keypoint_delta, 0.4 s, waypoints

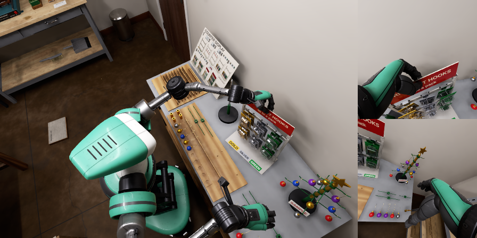R 141 868 100, 0 100 0, 99 0 12, 96, tips 15 -12 123, 21 106 124, 4 106 125, -13 107 122, -28 104 102. L 291 902 543, 36 90 -25, -78 15 -61, 0, tips 16 -40 123, 24 -54 125, 7 -52 125, -10 -43 56, -22 -42 50. Base. Camera 1301, -11 86 50, 99 13 0

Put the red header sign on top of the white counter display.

R501500500499499500499499500 L498508502t500488495i498505498m499507496r500500500l501500500 B500500500
